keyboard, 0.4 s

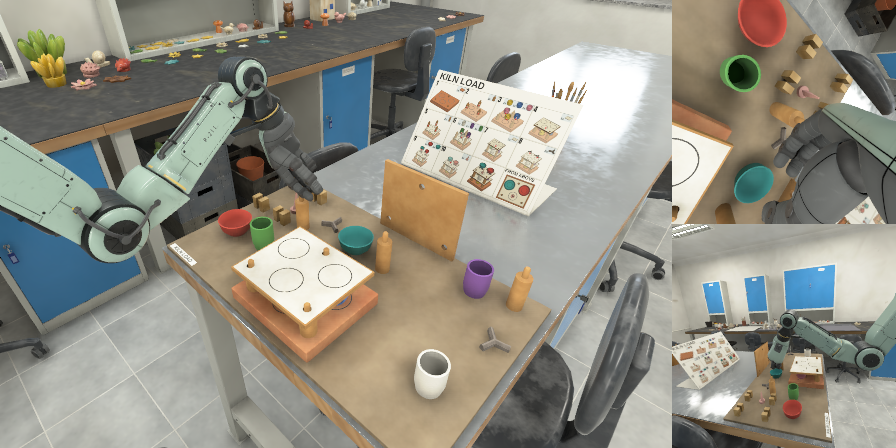R -50 470 758, 69 63 -36, -21 65 73, 40, tips 19 26 149, 30 86 150, 8 86 150, -13 49 80. Base. Camera 645, 0 60 80, 100 0 0

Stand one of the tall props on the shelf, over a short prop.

> d63 r17 s9 i8 e7 j12
